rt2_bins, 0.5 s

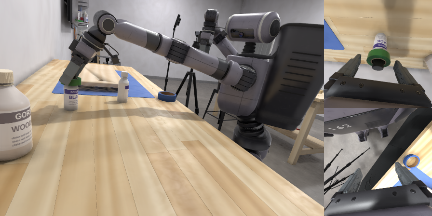R 277 40 1146, 0 0 -100, 0 100 0, 94. L 551 674 1032, 41 28 -87, -57 82 -1, 94. Camera 27 1127 1169, 36 -88 -30, -90 -42 14

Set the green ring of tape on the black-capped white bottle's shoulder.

0 128 128 128 128 128 128 0 105 112 192 128 128 128 1
